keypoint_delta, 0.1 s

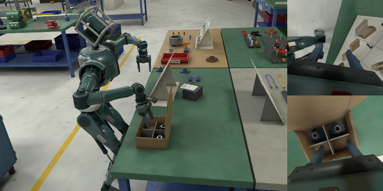R -34 851 1321, 25 96 -8, -29 0 -96, 70. L -59 825 2028, 0 100 0, 99 0 -13, 75. Base. Camera 986, -4 46 89, 100 8 0

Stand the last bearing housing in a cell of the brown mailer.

R493492509498501499494501500 L500500500 B500500500
